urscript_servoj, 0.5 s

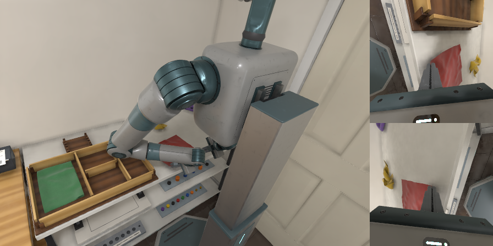R joints 26 42 -110 124 -27 -88 18, 309 -190 17, 64 0 -77, -77 1 -64, 2. L joints 37 14 -124 116 -10 -105 30, 301 30 18, 63 0 -77, 77 0 63, 2. Torso joints 929. Base. Camera -319 550 855, 62 -56 -56, -60 -79 12
servoj([0.4454, 0.7315, -1.9271, 2.1555, -0.4769, -1.5368, 0.3227]) # right
rq_move(252) # right
servoj([0.6397, 0.2427, -2.1613, 2.0190, -0.1832, -1.8340, 0.5302]) # left
rq_move(251) # left
set_torso([0.929])
set_base([0.000, 0.000, 0.0000])

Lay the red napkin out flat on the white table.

servoj([0.4374, 0.7283, -1.9303, 2.1475, -0.4889, -1.5382, 0.3278]) # right
rq_move(251) # right
servoj([0.6050, 0.2543, -2.1395, 2.0105, -0.2237, -1.8344, 0.5000]) # left
rq_move(245) # left
set_base([0.000, 0.000, 0.0002])
